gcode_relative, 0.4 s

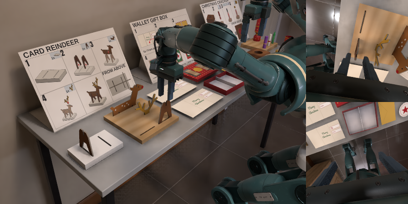R 287 -26 278, 0 0 -100, 0 -100 0, 110. L 353 369 128, 0 0 -100, 99 10 0, 32. Base. Camera -265 964 615, 65 -56 -52, -65 -76 1

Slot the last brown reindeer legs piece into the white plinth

T2 G91 G1 X0.2 Y-1.8 Z-28.6
